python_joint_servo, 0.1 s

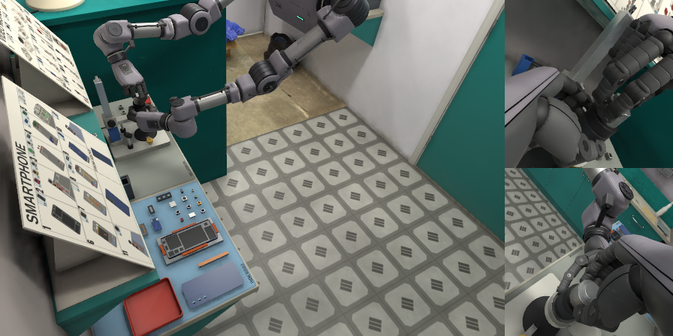R joints 61 -2 40 37 -103 -91, 645 -153 1052, 3 0 -100, -18 98 0, 29, tips 15 25 124, 22 70 125, 5 69 125, -11 40 63, -27 38 57. L joints 42 -17 39 71 -46 -10, 648 -146 1008, -13 -97 -23, -99 13 -2, 37, tips 15 -21 124, 23 -73 125, 5 -73 125, -12 -43 56, -28 -40 51. Torso joints 569. Base. Camera 977 945 1857, -43 -53 -73, -81 59 5
right.servo_j([1.069, -0.031, 0.705, 0.642, -1.806, -1.588])
right.gripper.move(0.029)
right.move_thumb(0.015, 0.025, 0.124)
right.move_index(0.022, 0.070, 0.125)
right.move_middle(0.005, 0.069, 0.125)
right.move_ring(-0.011, 0.040, 0.063)
right.move_little(-0.027, 0.038, 0.057)
left.servo_j([0.730, -0.289, 0.688, 1.246, -0.811, -0.178])
left.gripper.move(0.037)
left.move_thumb(0.015, -0.021, 0.124)
left.move_index(0.023, -0.073, 0.125)
left.move_middle(0.005, -0.073, 0.125)
left.move_ring(-0.012, -0.043, 0.056)
left.move_little(-0.028, -0.040, 0.051)
torso.move(0.569)
base.move(0.000, 0.000, 0.000)

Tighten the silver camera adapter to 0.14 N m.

right.servo_j([0.925, -0.026, 0.985, 0.644, -1.771, -1.308])
right.gripper.move(0.014)
right.move_thumb(0.016, 0.038, 0.122)
right.move_index(0.022, 0.063, 0.125)
right.move_middle(0.005, 0.061, 0.123)
right.move_ring(-0.011, 0.040, 0.060)
right.move_little(-0.027, 0.038, 0.055)
left.servo_j([0.731, -0.289, 0.685, 1.247, -0.810, -0.179])
left.gripper.move(0.023)
left.move_thumb(0.017, -0.051, 0.115)
left.move_index(0.023, -0.061, 0.123)
left.move_middle(0.005, -0.057, 0.120)
